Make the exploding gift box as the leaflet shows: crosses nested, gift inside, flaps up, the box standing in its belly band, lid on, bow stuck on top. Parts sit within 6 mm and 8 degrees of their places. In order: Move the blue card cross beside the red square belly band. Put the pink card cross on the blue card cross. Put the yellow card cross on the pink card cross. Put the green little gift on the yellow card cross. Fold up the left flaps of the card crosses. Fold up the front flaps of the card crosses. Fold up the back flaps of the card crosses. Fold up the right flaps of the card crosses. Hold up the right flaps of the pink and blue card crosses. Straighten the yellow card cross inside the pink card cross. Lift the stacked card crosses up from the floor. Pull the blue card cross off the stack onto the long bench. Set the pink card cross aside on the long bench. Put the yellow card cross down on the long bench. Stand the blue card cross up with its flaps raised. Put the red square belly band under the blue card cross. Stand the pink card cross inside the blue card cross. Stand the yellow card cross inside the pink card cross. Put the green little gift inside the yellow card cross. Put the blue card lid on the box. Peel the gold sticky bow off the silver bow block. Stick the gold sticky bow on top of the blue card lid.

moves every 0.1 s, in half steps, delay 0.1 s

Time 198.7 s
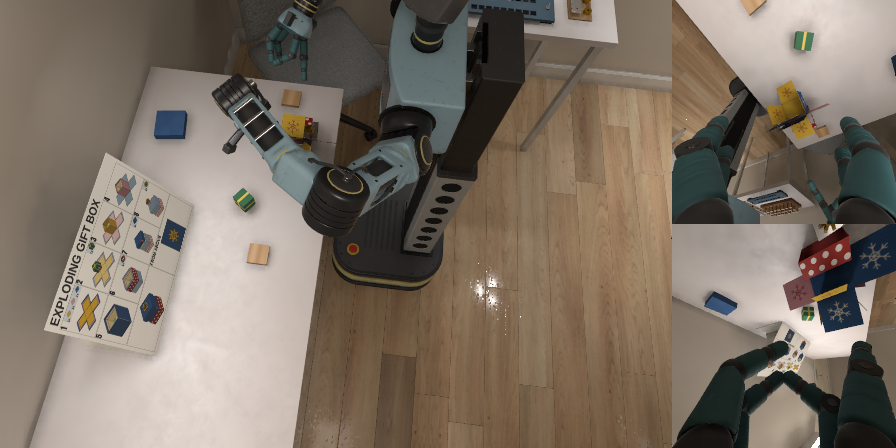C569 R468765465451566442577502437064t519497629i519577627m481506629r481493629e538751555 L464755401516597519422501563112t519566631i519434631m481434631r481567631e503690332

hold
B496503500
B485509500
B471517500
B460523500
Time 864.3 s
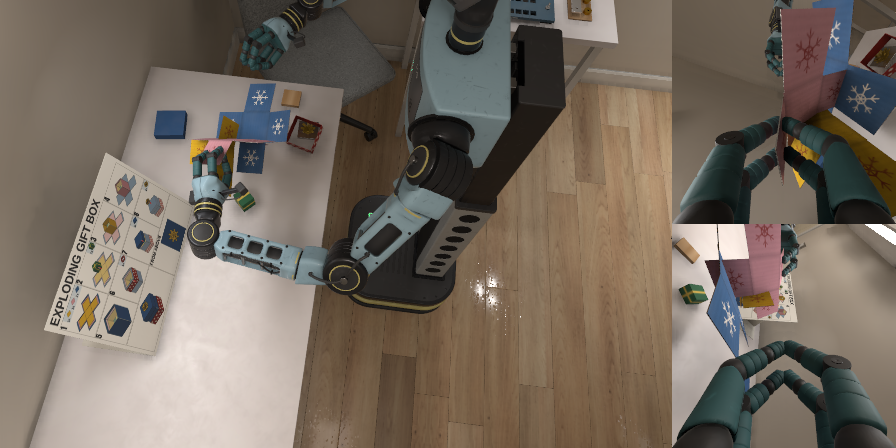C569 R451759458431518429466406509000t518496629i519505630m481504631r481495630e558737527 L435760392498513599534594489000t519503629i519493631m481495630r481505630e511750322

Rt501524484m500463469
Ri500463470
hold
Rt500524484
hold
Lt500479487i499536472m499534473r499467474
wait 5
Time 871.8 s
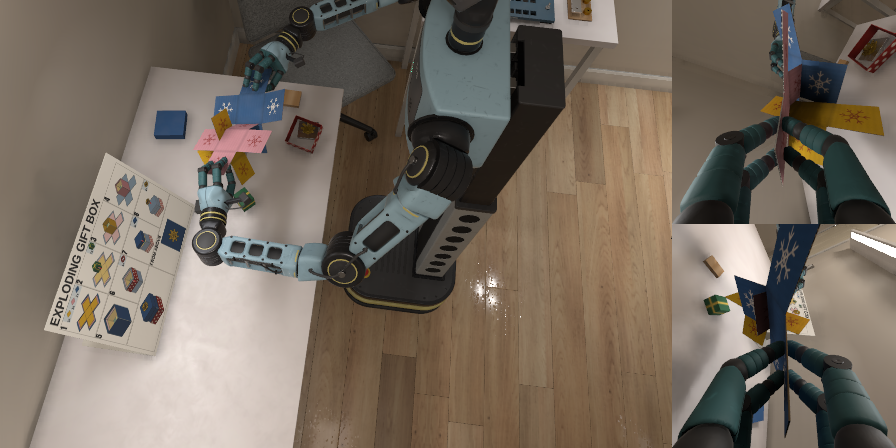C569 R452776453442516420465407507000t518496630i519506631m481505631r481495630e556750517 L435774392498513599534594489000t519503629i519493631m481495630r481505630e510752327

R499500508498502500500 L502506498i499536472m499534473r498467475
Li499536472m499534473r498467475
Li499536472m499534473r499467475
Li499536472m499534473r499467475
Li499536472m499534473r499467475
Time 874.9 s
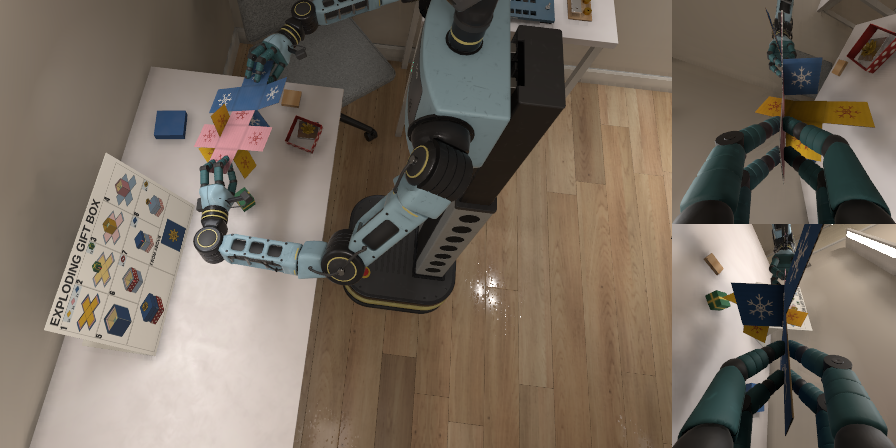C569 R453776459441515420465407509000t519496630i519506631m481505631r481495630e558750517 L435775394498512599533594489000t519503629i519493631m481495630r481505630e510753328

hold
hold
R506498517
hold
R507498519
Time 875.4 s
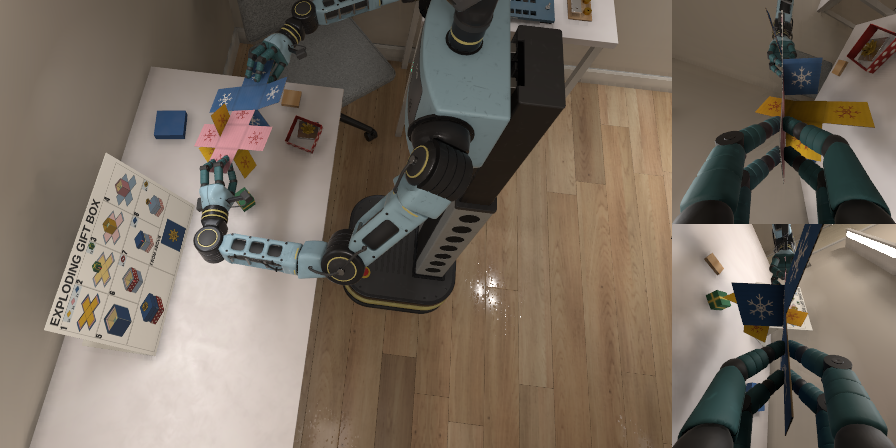C569 R453776459441515420465407509000t519496630i519506631m481505631r481495630e558750517 L435775394498512599533594489000t519503629i519493631m481495630r481505630e510753328

hold
hold
hold
hold
R507498519
hold
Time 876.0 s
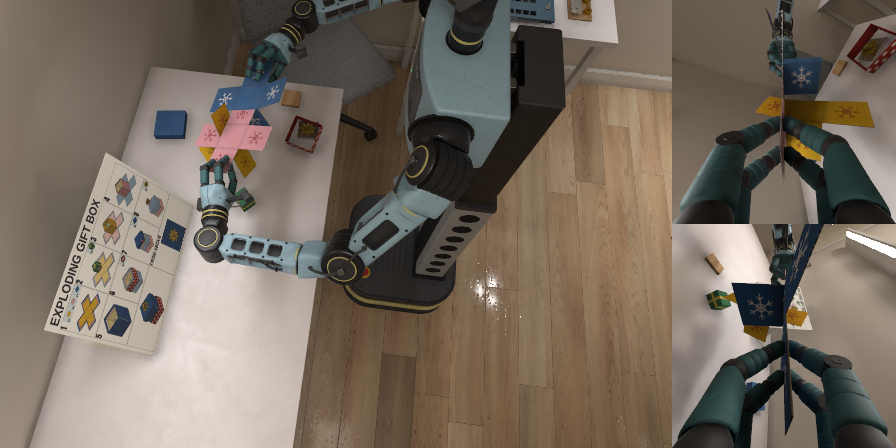C569 R453776460441515420465407509000t519496630i519506631m481505631r481495630e559750517 L435775394498512599533594489000t519503629i519493631m481495630r481505630e510753328

hold
hold
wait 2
R505498520
hold
hold
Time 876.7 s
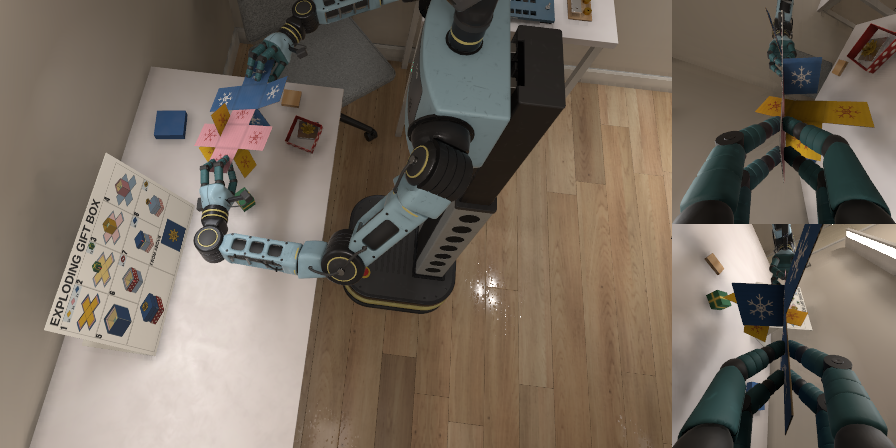C569 R453776460441515420465407509000t519496630i519506631m481505631r481495630e559750517 L435775394498513599533594489000t519503629i519493631m481495630r481505630e510753328

hold
R507498519
hold
hold
hold
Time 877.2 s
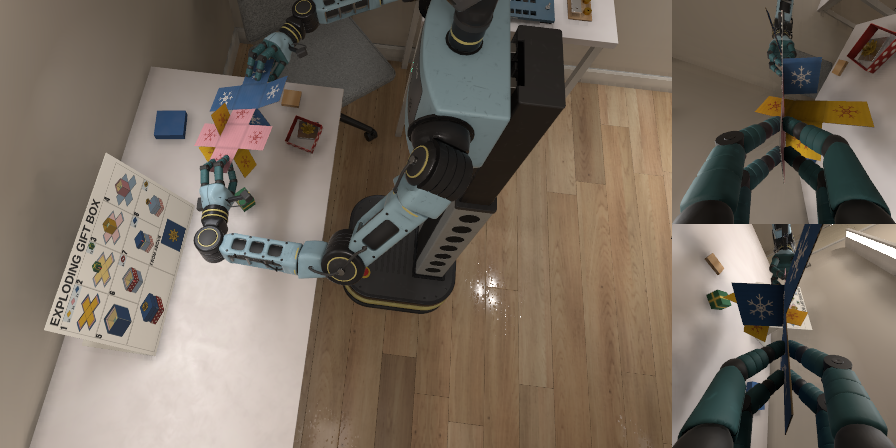C569 R453776460441515420465407509000t519496630i519506631m481505631r481495630e559750518 L436775394498513599534594489000t519503629i519493631m481495630r481505630e510753328

hold
hold
R507500519
hold
hold
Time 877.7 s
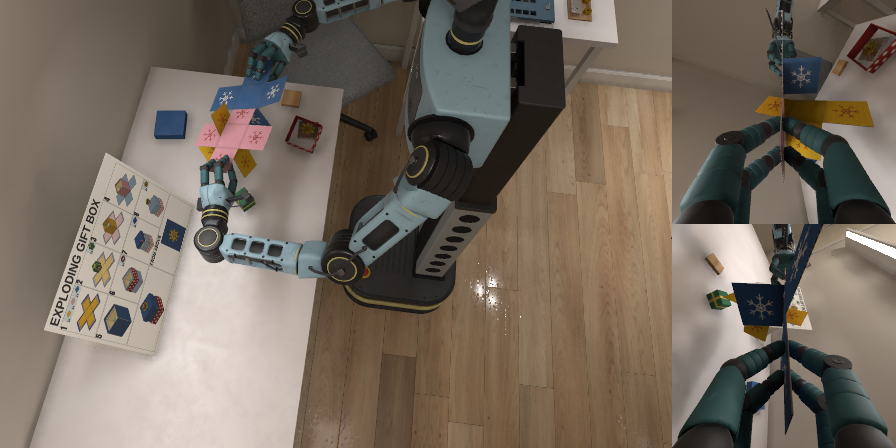C569 R453776460441515420465407509000t519496630i519506631m481505631r481495630e559750518 L435775394498513599534594489000t519503629i519493631m481495630r481505630e510753328

hold
R504498518
hold
R507498519
hold
hold
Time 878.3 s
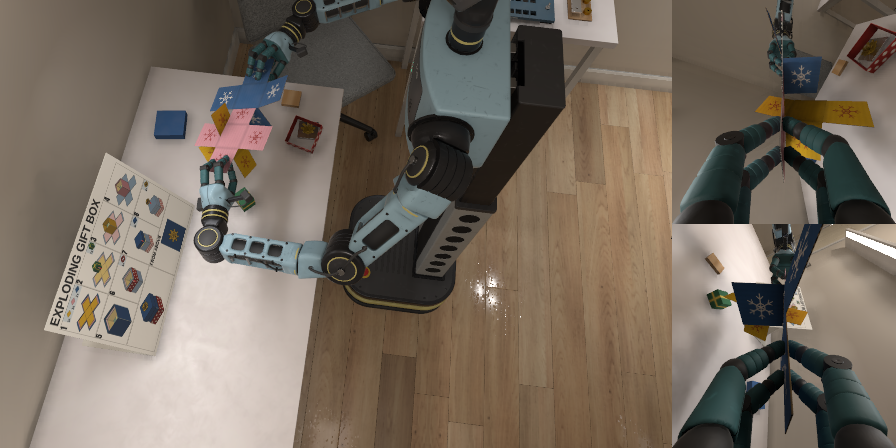C569 R453776461441515420465407509000t519496630i519506631m481505631r481495630e559750518 L435775394498513599534594489000t519503629i519493631m481495630r481505630e510753328

hold
hold
hold
hold
R507498519
hold
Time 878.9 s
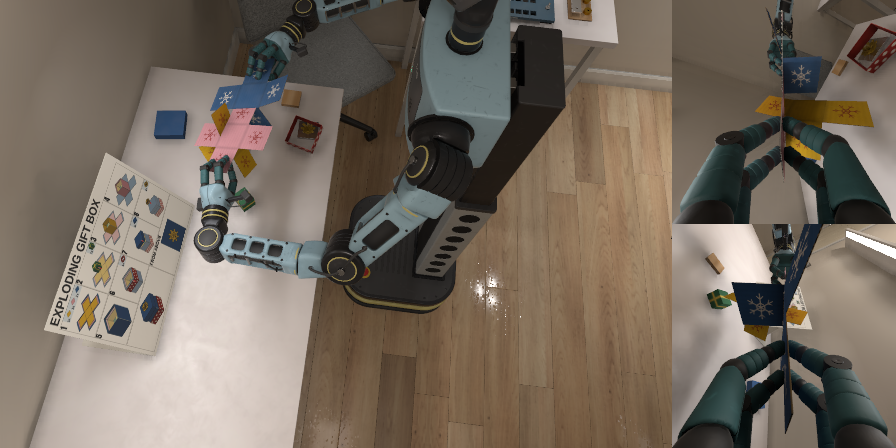C569 R453776461441515420465407509000t519496630i519506631m481505631r481495630e559750518 L435775394498513599534594489000t519503629i519493631m481495630r481505630e510753328

hold
hold
hold
hold
hold
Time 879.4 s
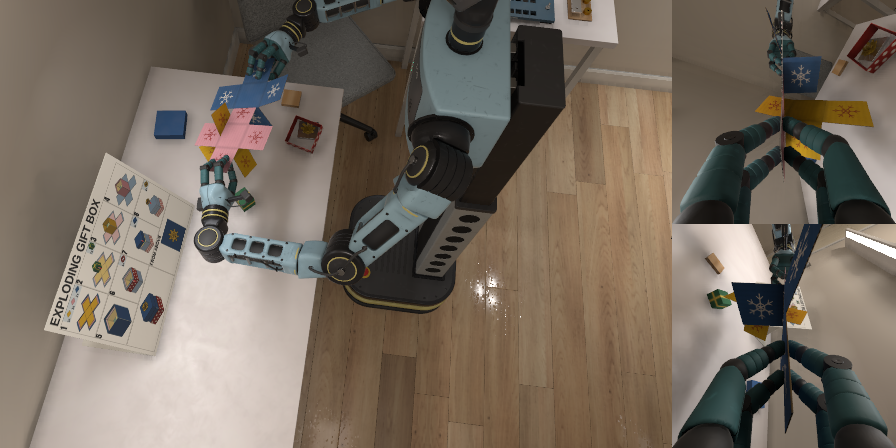C569 R453776461441515420465407509000t519496630i519506631m481505631r481495630e559750518 L435775394498513599534594489000t519503629i519493631m481495630r481505630e510753328

R507500519
hold
hold
hold
hold
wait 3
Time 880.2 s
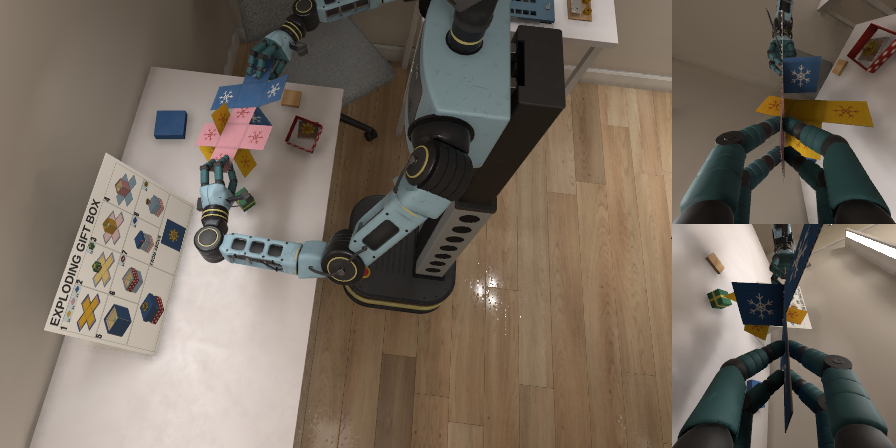C569 R453776462441515420465407509000t519496630i519506631m481505631r481495630e559750518 L435775394498513599534594489000t519503629i519493631m481495630r481505630e510753328

hold
hold
hold
hold
hold
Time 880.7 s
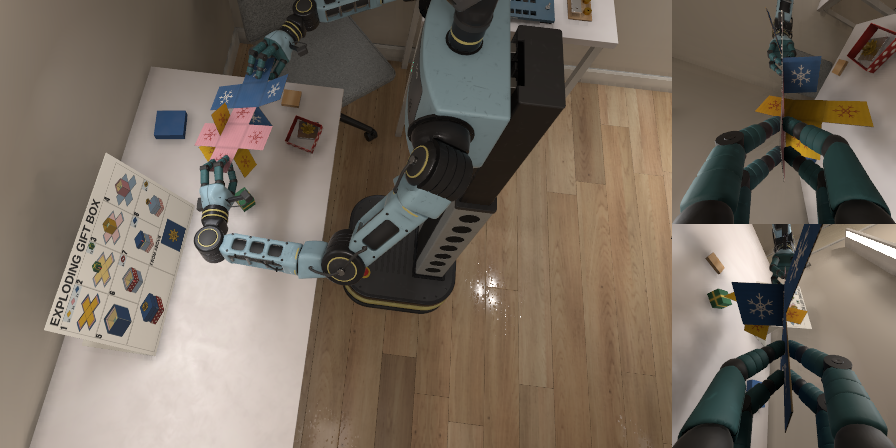C569 R453776462441515420465407509000t519496630i519506631m481505631r481495630e559750518 L435775394498513599534594489000t519503629i519493631m481495630r481505630e510753328

hold
hold
hold
hold
hold
hold
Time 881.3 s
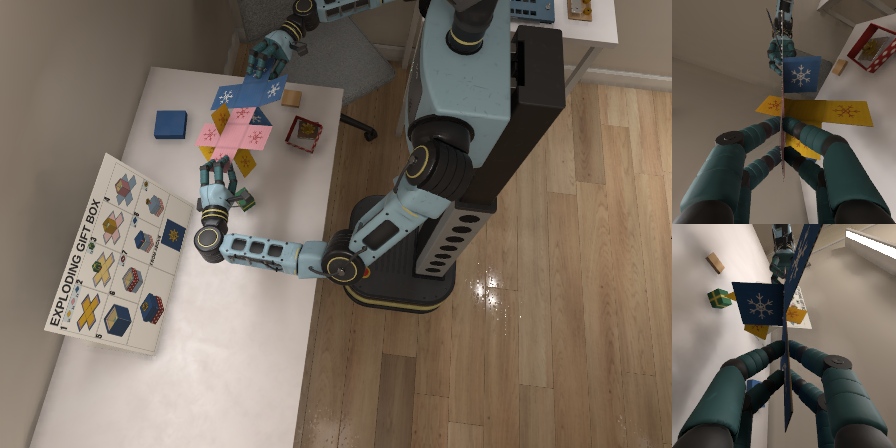C569 R453776462441515420465407509000t519496630i519506631m481505631r481495630e559750518 L435775394498513599534594489000t519503629i519493631m481495630r481505630e510753328

hold
hold
hold
hold
hold
hold
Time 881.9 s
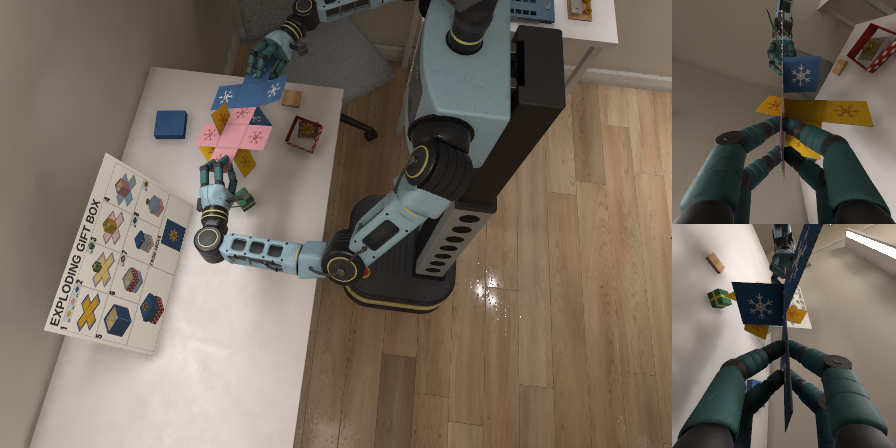C569 R453776462441515420465407509000t519496630i519506631m481505631r481495630e559749518 L435775394498513599534594489000t519503629i519493631m481495630r481505630e510753328

hold
hold
hold
hold
hold
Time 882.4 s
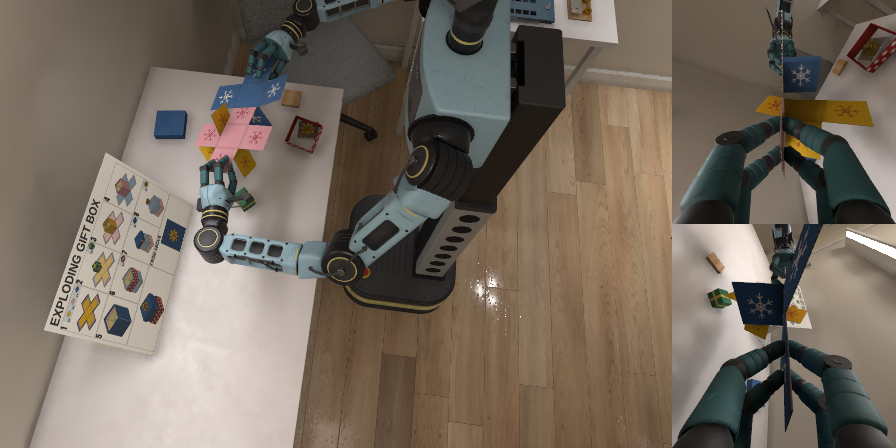C569 R453776462441515420465407509000t519496630i519506631m481505631r481495630e559749518 L435775394498513599534594489000t519503629i519493631m481495630r481505630e510753328

hold
hold
hold
hold
hold
hold
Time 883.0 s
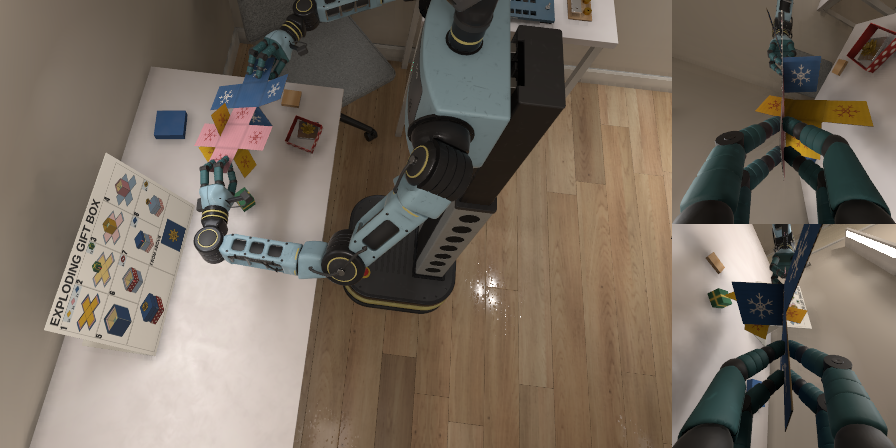C569 R453776462441515420465407509000t519496630i519506631m481505631r481495630e559749518 L435775394498513599534594489000t519503629i519493631m481495630r481505630e510753328

hold
hold
hold
hold
hold
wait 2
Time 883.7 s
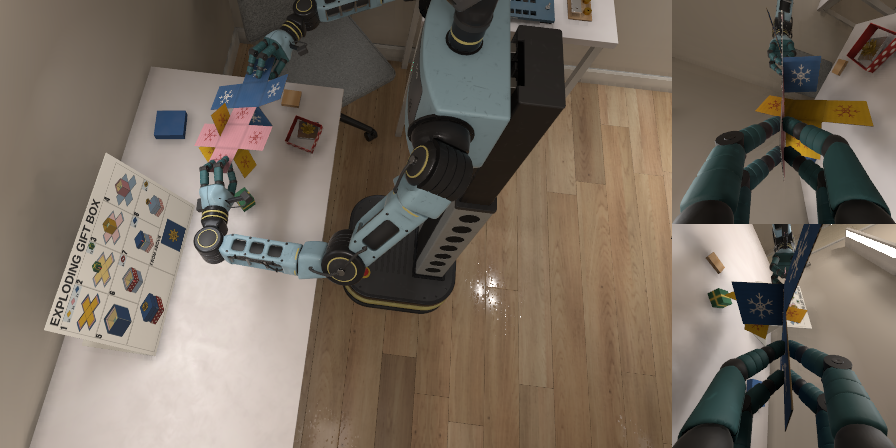C569 R453776462441515420465407509000t519496630i519506631m481505631r481495630e560749518 L435775394498513599534594489000t519503629i519493631m481495630r481505630e510753328

hold
hold
hold
hold
hold
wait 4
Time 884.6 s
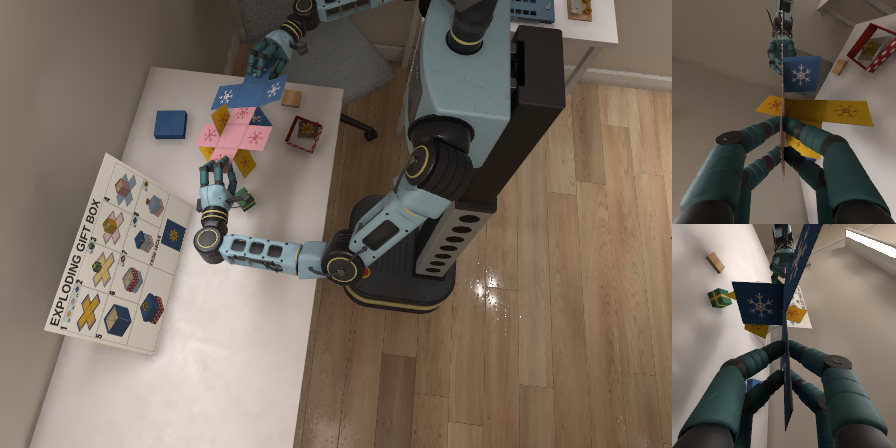C569 R453776462441515420465407509000t519496630i519506631m481505631r481495630e560749518 L435775394498513599534594489000t519503629i519493631m481495630r481505630e510753328

hold
hold
hold
hold
hold
hold
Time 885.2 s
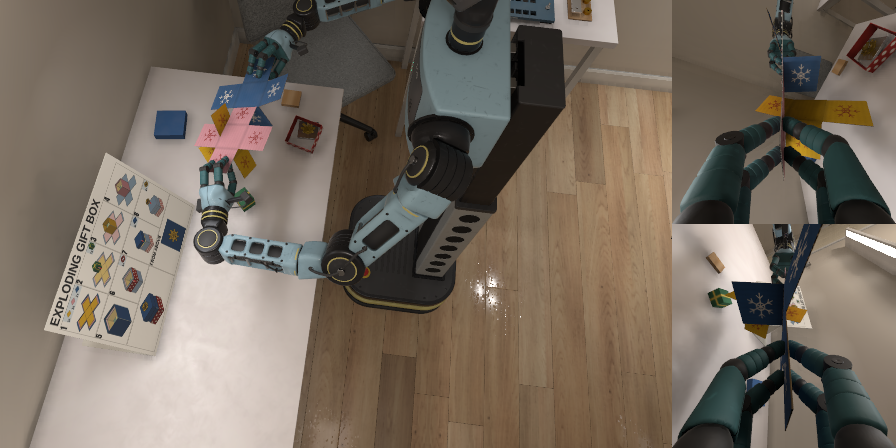C569 R453776462441515420465407509000t519496630i519506631m481505631r481495630e560749518 L435775394498513599534594489000t519503629i519493631m481495630r481505630e510753328

R506498511
R506498515
R506498517
R507498519
hold
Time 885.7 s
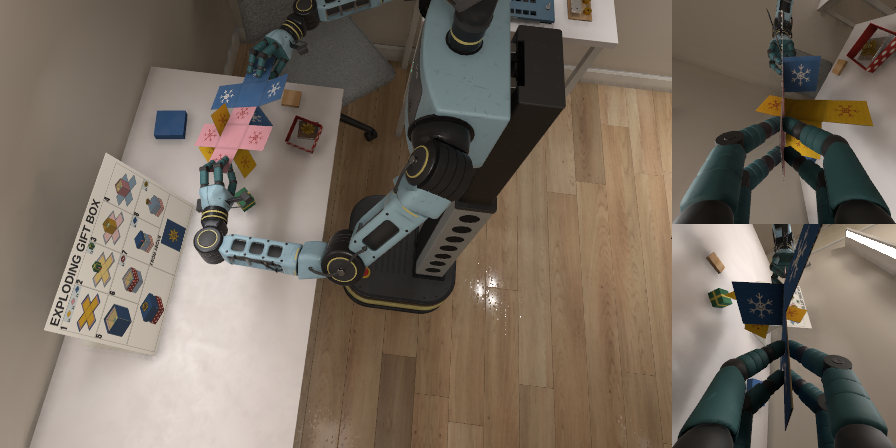C569 R454776463441515420465407509000t519496630i519506631m481505631r481495630e560749518 L435775394498513599534594489000t519503629i519493631m481495630r481505630e510753328

R506498517
R506500517
R506500517
R507498519
hold
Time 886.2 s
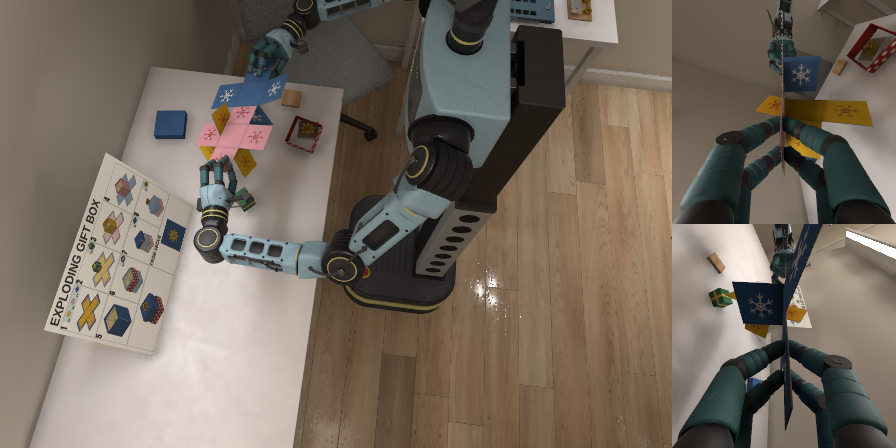C569 R454776463441515420465407509000t519496630i519506631m481505631r481495630e560749518 L435775394498513599534594489000t519503629i519493631m481495630r481505630e510753328

R507498519
hold
hold
R507498519
hold
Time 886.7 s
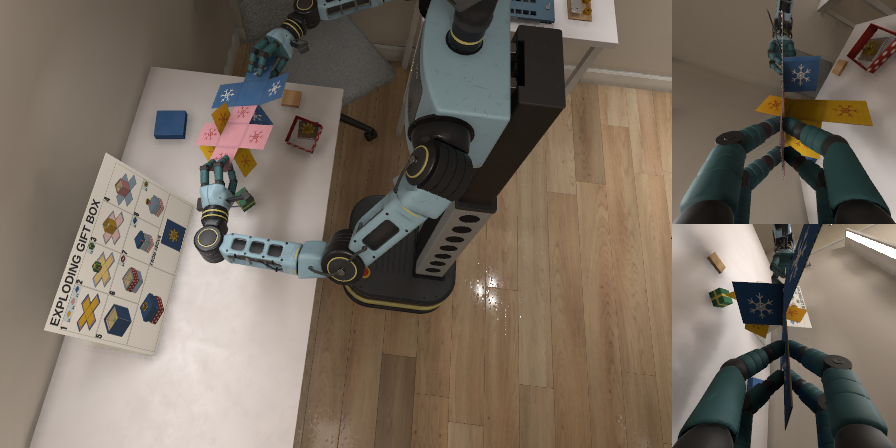C569 R454776464441515420465407509000t519496630i519506631m481505631r481495630e560749518 L435775394498513599534594489000t519503629i519493631m481495630r481505630e510753328

hold
R507498519
hold
hold
R507498519
hold
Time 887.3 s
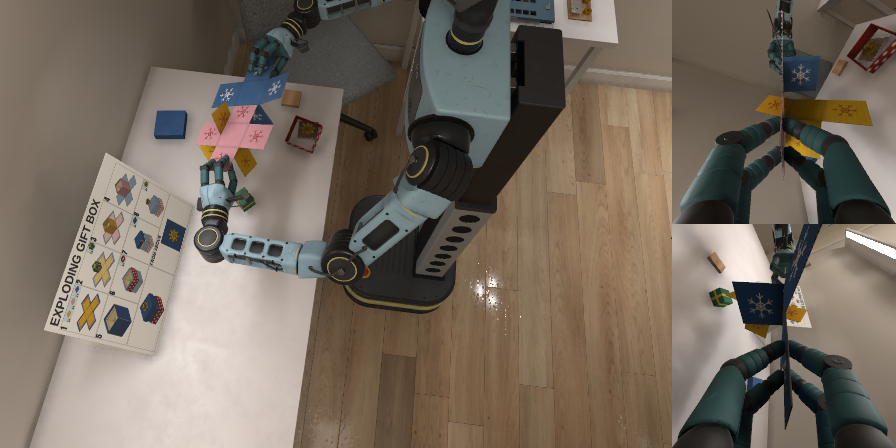C569 R454776464441515420465407509000t519496630i519506631m481505631r481495630e560749518 L436775394498513599534594489000t519503629i519493631m481495630r481505630e510753328

hold
R507498519
hold
hold
R507500519
hold
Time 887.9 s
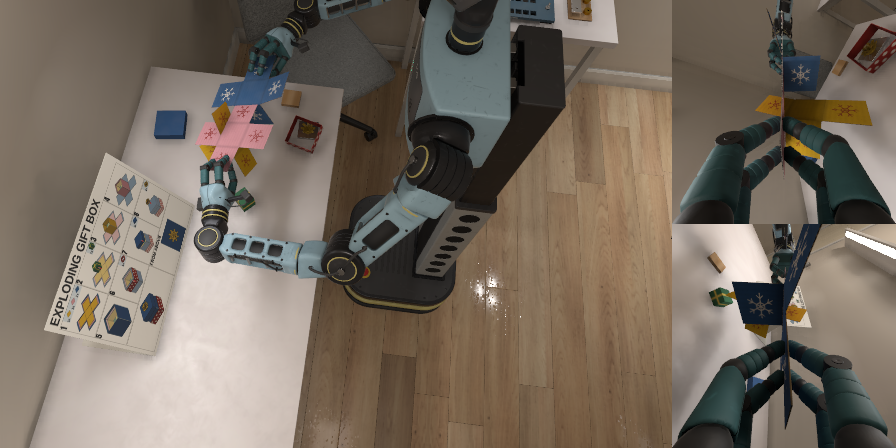C569 R454776464441515420465407509000t519496630i519506631m481505631r481495630e560749518 L436775394498513599534594489000t519503629i519493631m481495630r481505630e510753328

hold
R507498519
hold
hold
R507498519
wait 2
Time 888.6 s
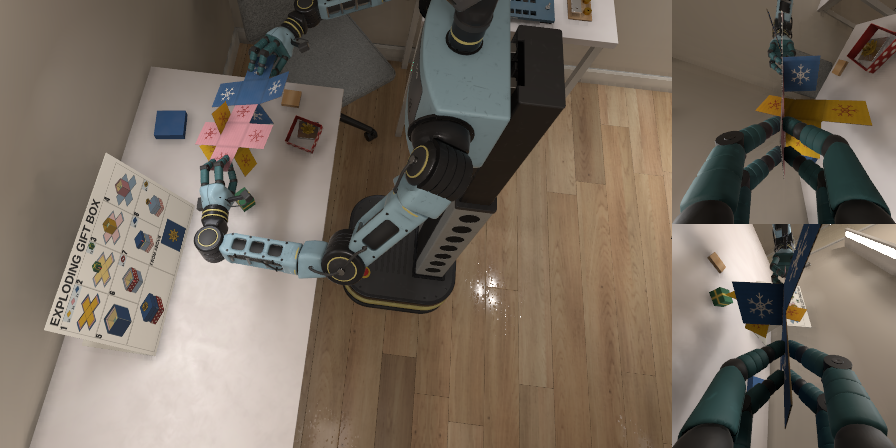C569 R454776465441515420465407509000t519496630i519506631m481505631r481495630e560749518 L436775394498513599534594489000t519503629i519493631m481495630r481505630e510753328

hold
R507498519
hold
hold
R507500519
hold
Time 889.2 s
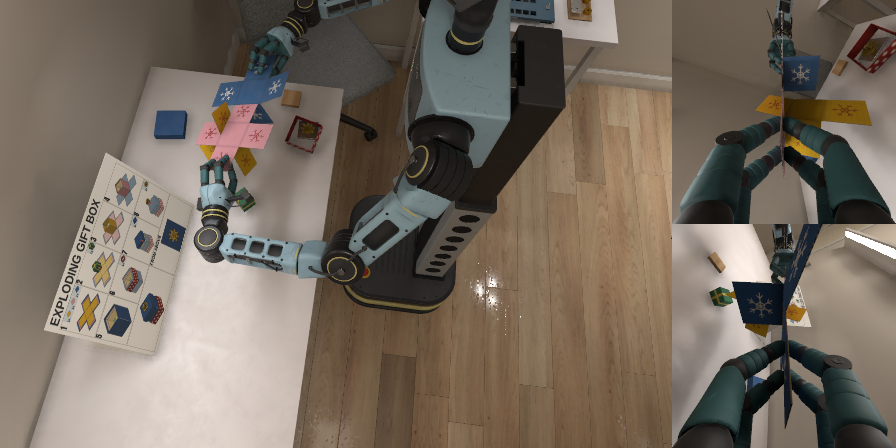C569 R454776465441515420465407509000t519496630i519506631m481505631r481495630e561749519 L436775394498513599534594489000t519503629i519493631m481495630r481505630e510753328

R507500519
R507498519
R507498519
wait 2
R507498519
hold
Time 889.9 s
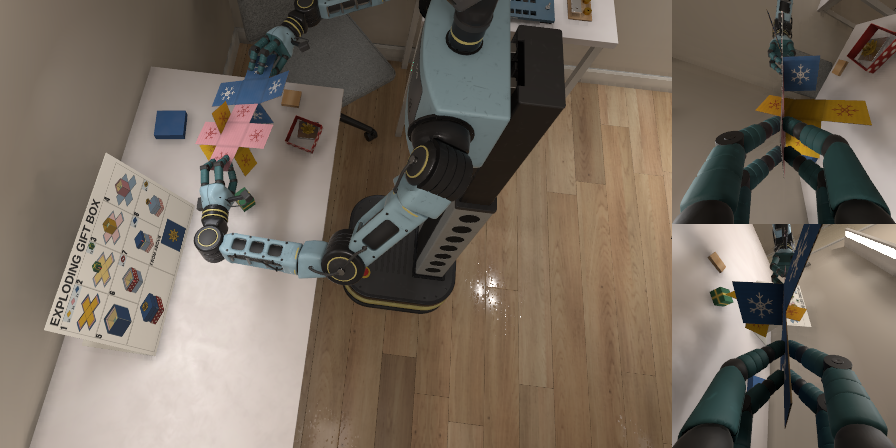C569 R454776465441515420465407509000t519496630i519506631m481505631r481495630e561749519 L436775394498513599534594489000t519503629i519493631m481495630r481505630e510753328

R507498519
hold
R507500519
hold
R507500519
R507498519
hold
R507498519
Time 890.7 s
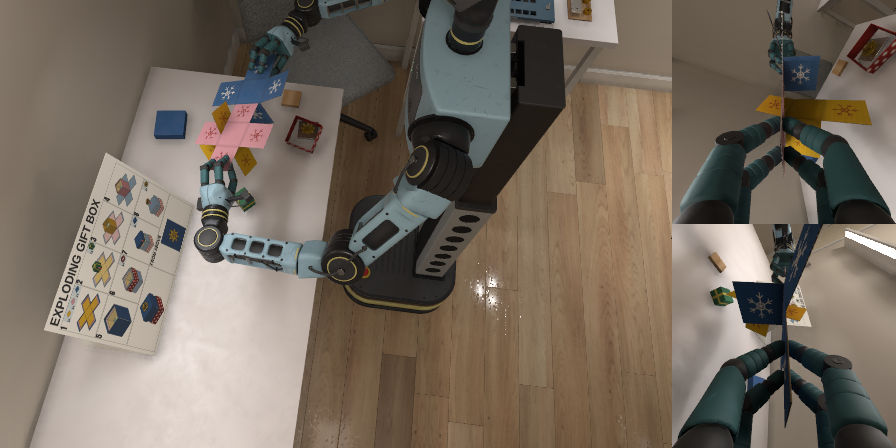C569 R454776466441515420465407509000t519496630i519506631m481505631r481495630e561749519 L436775394498513599534594489000t519503629i519493631m481495630r481505630e510753328

hold
R507498519
hold
R507498521
hold
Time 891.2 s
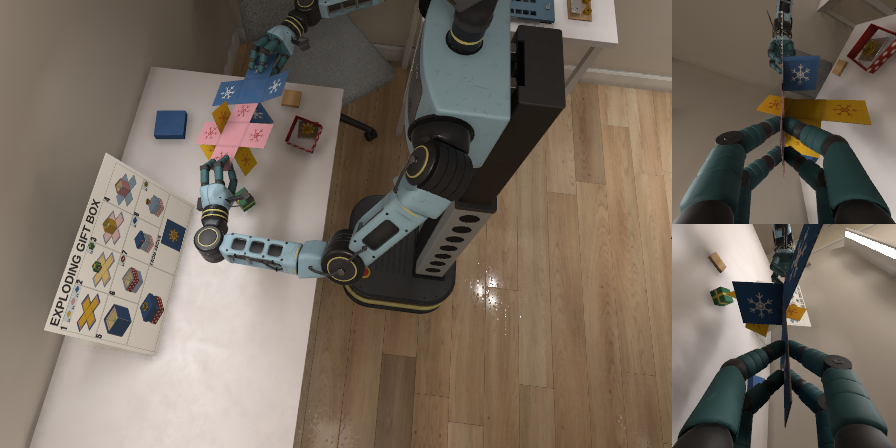C569 R454776466441515420465407509000t519496630i519506631m481505631r481495630e561749519 L436775394498513599534594489000t519503629i519493631m481495630r481505630e510753328

R507500519
hold
hold
R507498519
hold
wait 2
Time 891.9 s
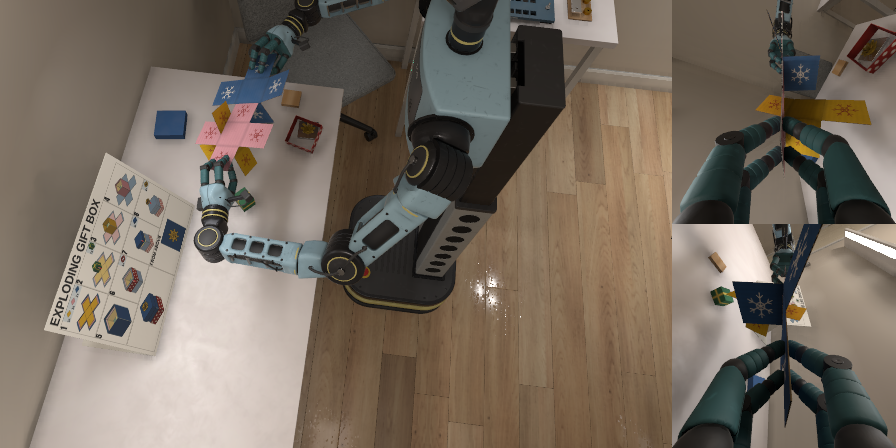C569 R455776466441515420465407509000t519496630i519506631m481505631r481495630e561749519 L436775394498513599534594489000t519503629i519493631m481495630r481505630e510753328

R507500519
hold
R507500521
hold
R507498519
hold
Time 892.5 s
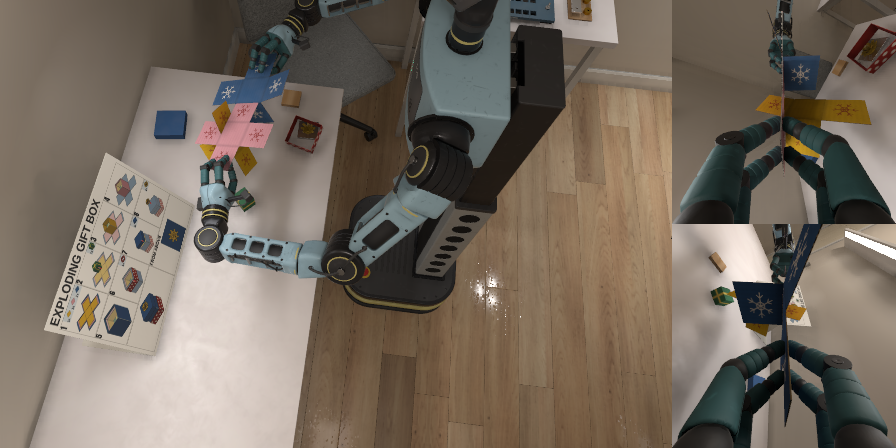C569 R455776467441515420465407509000t519496630i519506631m481505631r481495630e561749519 L436775395498513599534594489000t519503629i519493631m481495630r481505630e510753328

hold
hold
hold
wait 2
R507500519
hold
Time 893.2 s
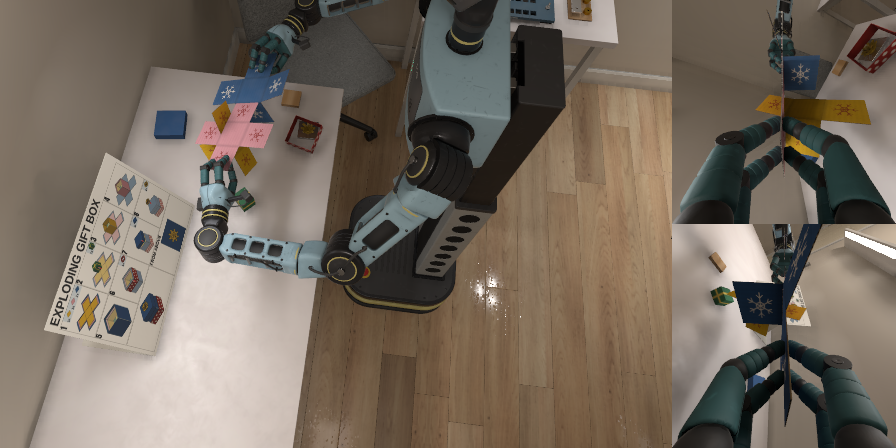C569 R455776467441515420465407509000t519496630i519506631m481505631r481495630e561749519 L436775394498513599534594489000t519503629i519493631m481495630r481505630e510753328

hold
R507498519
hold
R507498519
R507500519
R507500519
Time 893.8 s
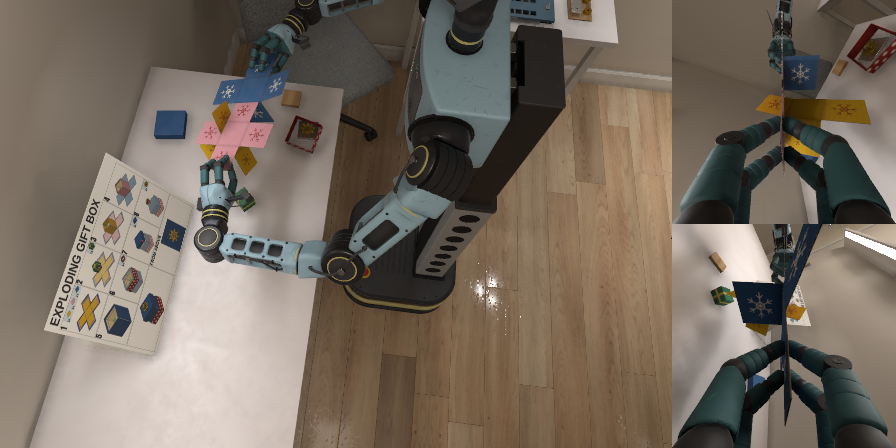C569 R455776467441515420465407509000t519496630i519506631m481505631r481495630e561749519 L436775394498513599534594489000t519503629i519493631m481495630r481505630e510753328

R507500519
hold
hold
R507500519
hold
hold
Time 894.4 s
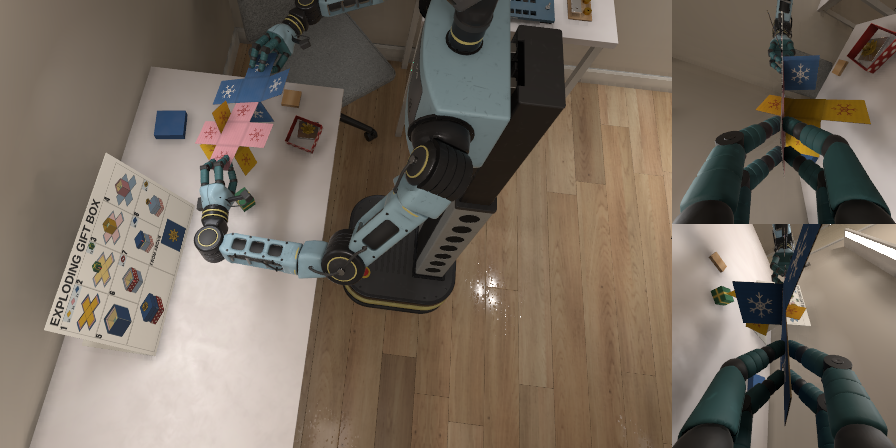C569 R455776467441515420465407509000t519496630i519506631m481505631r481495630e561749519 L436775395498513599534594489000t519503629i519493631m481495630r481505630e510753328

R507498519
hold
hold
R507500519
hold
R507500519
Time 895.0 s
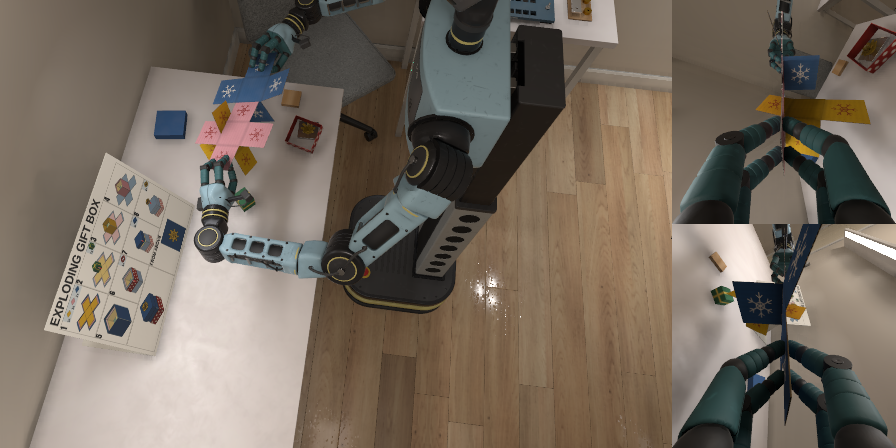C569 R455776468441515420465407509000t519496630i519506631m481505631r481495630e561748519 L436775395498513599534594489000t519503629i519493631m481495630r481505630e510753328

hold
hold
hold
R509498519
hold
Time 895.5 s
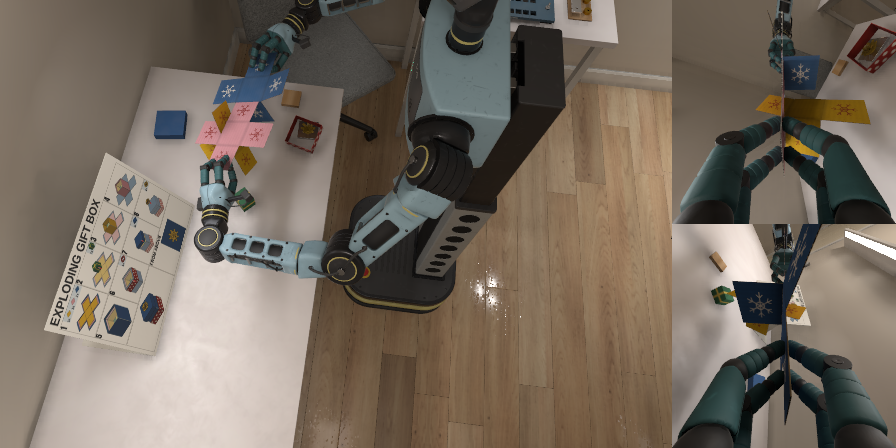C569 R455776468441515420465407509000t519496630i519506631m481505631r481495630e561749519 L436775395498513599534594489000t519503629i519493631m481495630r481505630e510753328

hold
R507500519
hold
hold
hold
R507498519
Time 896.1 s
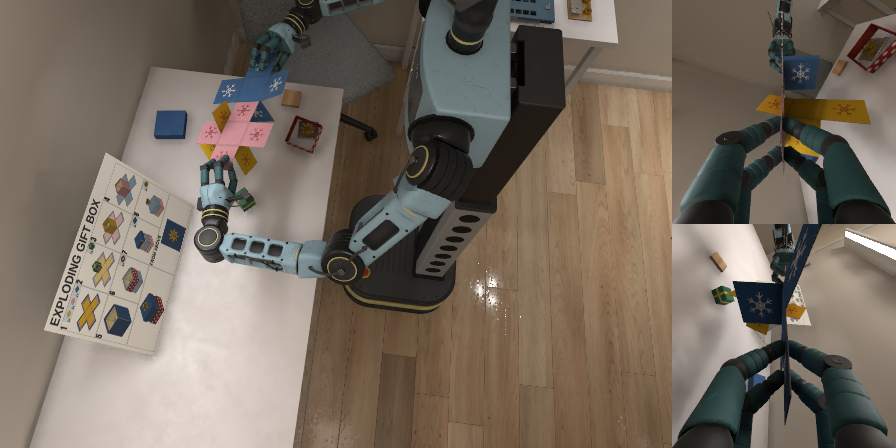C569 R455776468441515420465407509000t519496630i519506631m481505631r481495630e562748519 L436775395498513599534594489000t519503629i519493631m481495630r481505630e510753328

hold
hold
hold
R507500519
hold
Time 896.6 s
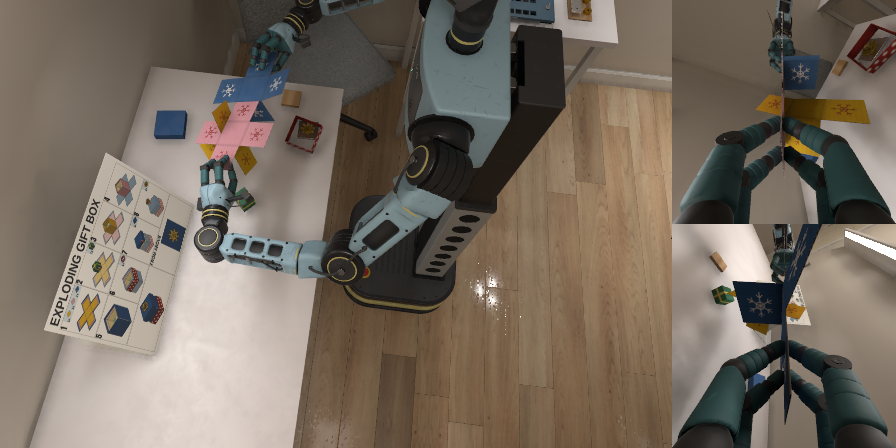C569 R455776468441515420465407509000t519496630i519506631m481505631r481495630e562748519 L436775394498513599534594489000t519503629i519493631m481495630r481505630e510753328

hold
R507498519
hold
hold
hold
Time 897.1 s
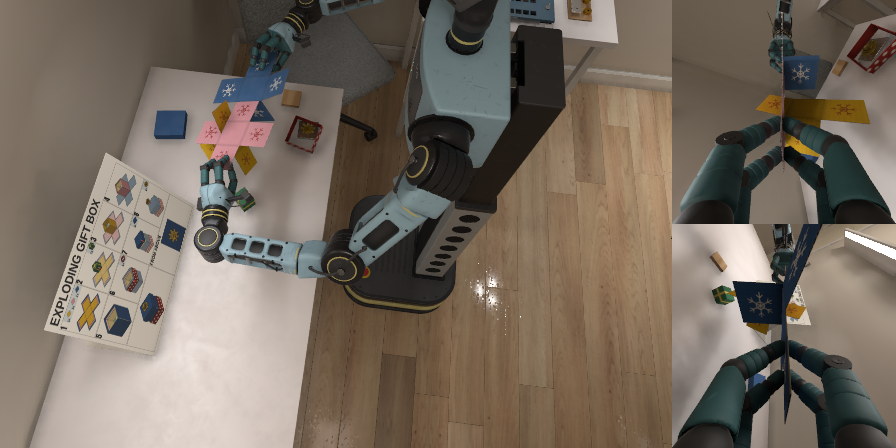C569 R455776468441515420465407509000t519496630i519506631m481505631r481495630e562748519 L436775395498513599534594489000t519503629i519493631m481495630r481505630e510753328

R507498519
hold
hold
hold
hold
hold
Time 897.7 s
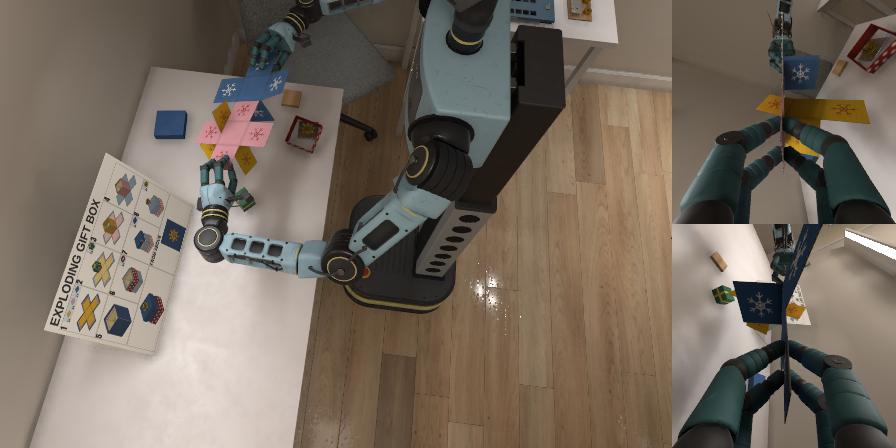C569 R455776469441515420465407509000t519496630i519506631m481505631r481495630e562748519 L436775394498513599534594489000t519503629i519493631m481495630r481505630e510753328

hold
hold
hold
hold
hold
hold
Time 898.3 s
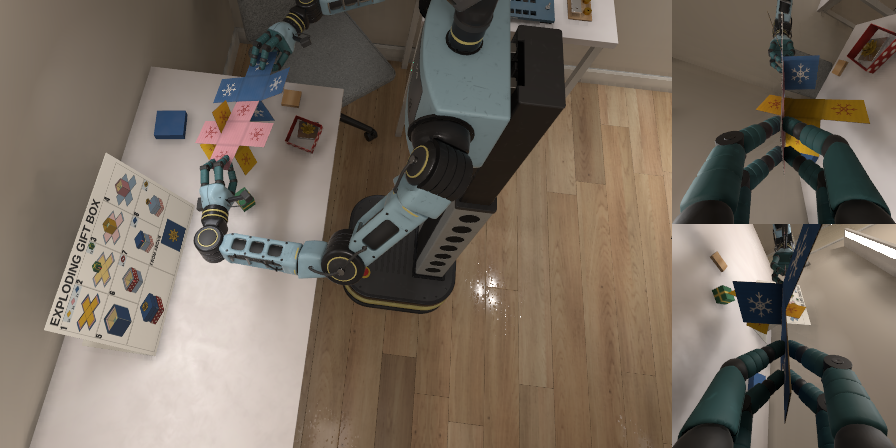C569 R455776469441515420465407509000t519496630i519506631m481505631r481495630e562748519 L436775394498513599534594489000t519503629i519493631m481495630r481505630e510753328

hold
hold
hold
hold
hold
hold
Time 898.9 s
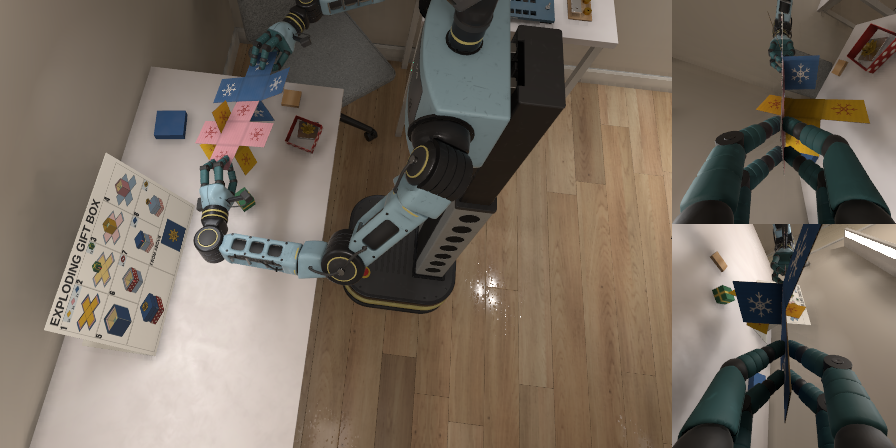C569 R455776469441515420465407509000t519496630i519506631m481505631r481495630e562748519 L435775394498513599534594489000t519503629i519493631m481495630r481505630e510753328

hold
hold
hold
hold
hold
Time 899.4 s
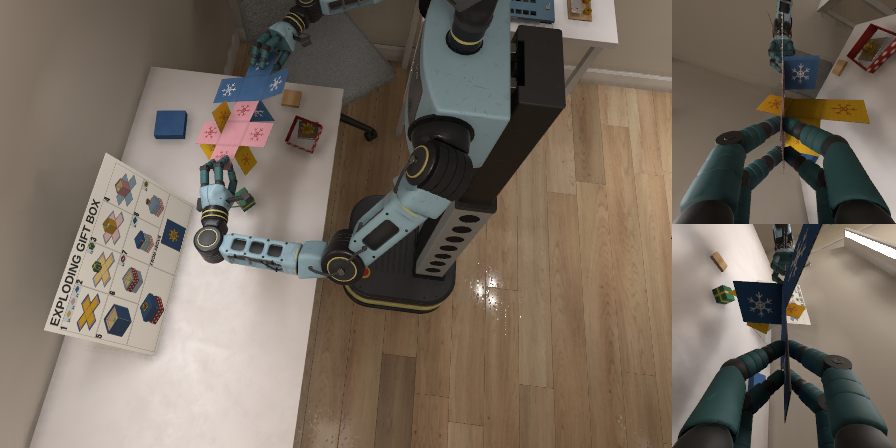C569 R455776469441515420465407509000t519496630i519506631m481505631r481495630e562748519 L435775394498513599534594489000t519503629i519493631m481495630r481505630e510753328

hold
hold
hold
hold
hold
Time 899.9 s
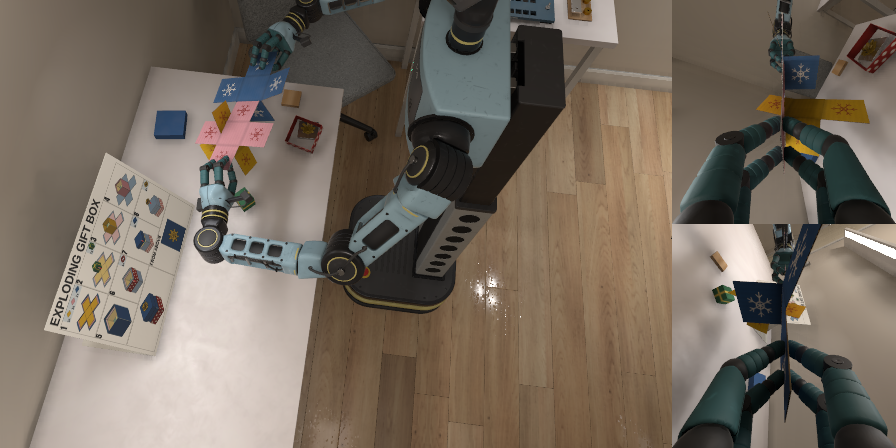C569 R455776469441515420465407509000t519496630i519506631m481505631r481495630e562748519 L435775394498513599534594489000t519503629i519493631m481495630r481505630e510753328

hold
hold
hold
hold
hold
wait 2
